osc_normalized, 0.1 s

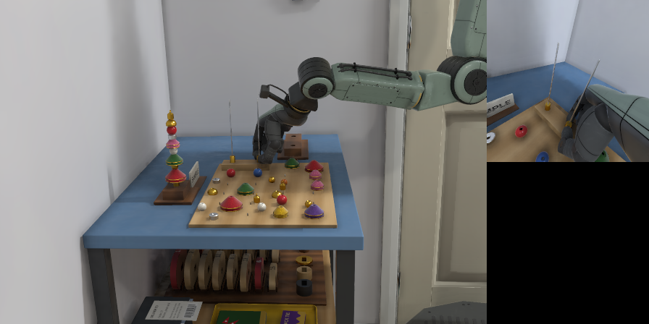R 591 114 783, 30 17 -94, 50 -87 0, 2, tips 22 40 129, 24 70 131, 8 52 89, -13 48 80. Base. Camera 276 1308 1155, 27 -92 -29, -96 -27 -4

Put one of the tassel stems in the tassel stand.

[0.000, 0.000, 0.000, 0.000, 0.000, 0.000, 1.00, 0.000, 0.010, -0.002, -0.002, -0.012, -0.007, 0.000, 0.000, 0.000, 0.000, 0.000, 0.000, 0.000, 0.000, 0.000]
